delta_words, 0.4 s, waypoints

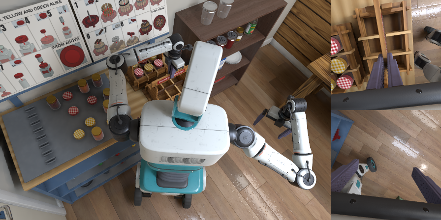R 620 1047 476, 0 100 0, 84 0 -54, 128. L 112 1038 796, 0 100 0, 54 0 -84, 8. Base. Camera 2054, 7 88 48, 100 -8 0

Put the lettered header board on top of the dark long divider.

R up 1 L down 7 near 1 close 8
